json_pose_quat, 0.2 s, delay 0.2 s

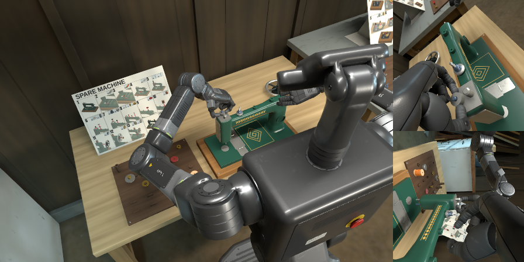R 400 -213 281, 66 32 -68, -27 95 18, 10, tips 15 29 124, 15 64 125, 6 43 75, -10 40 66, -22 39 59. L 480 -1 231, 0 0 -100, -9 100 0, 9, tips 18 -30 107, 18 -64 108, 6 -44 74, -10 -40 66, -21 -39 60. Base. Camera -245 318 1036, 64 -18 -75, -36 -93 -8
{"right": {"position": [0.400, -0.213, 0.281], "rotation": [0.375, -0.091, 0.912, 0.139], "gripper": 0.010, "thumb": [0.015, 0.029, 0.124], "index": [0.015, 0.064, 0.125], "middle": [0.006, 0.043, 0.075], "ring": [-0.010, 0.040, 0.066], "little": [-0.022, 0.039, 0.059]}, "left": {"position": [0.480, -0.001, 0.231], "rotation": [0.000, -0.044, 0.999, -0.002], "gripper": 0.009, "thumb": [0.018, -0.030, 0.107], "index": [0.018, -0.064, 0.108], "middle": [0.006, -0.044, 0.074], "ring": [-0.010, -0.040, 0.066], "little": [-0.021, -0.039, 0.060]}, "base": [0.000, 0.000, 0.000]}

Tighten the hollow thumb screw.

{"right": {"rotation": [0.375, -0.091, 0.912, 0.138], "thumb": [0.015, 0.030, 0.124], "index": [0.015, 0.065, 0.126], "ring": [-0.010, 0.040, 0.065]}, "left": {"position": [0.479, -0.001, 0.228], "rotation": [0.000, -0.043, 0.999, -0.001], "gripper": 0.000, "thumb": [0.018, -0.037, 0.103], "index": [0.019, -0.056, 0.104], "middle": [0.006, -0.044, 0.069], "ring": [-0.010, -0.040, 0.061], "little": [-0.020, -0.040, 0.055]}}
